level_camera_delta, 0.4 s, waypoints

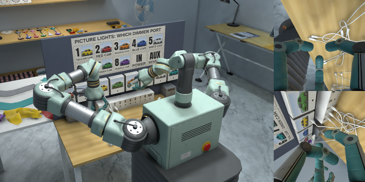R -26 701 1393, -70 64 32, 10 54 -84, 31, tips 0 29 103, 18 10 147, -18 10 147. L -205 737 1163, 0 100 0, -65 0 76, 28, tips 0 22 132, 19 -11 133, -19 -11 132. Base. Camera 924, 0 47 88, 100 0 0

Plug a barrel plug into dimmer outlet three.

R593463485481493528501i500500500m500500500 L501500500500500500501t500500500i501500500m500500500 B500500500
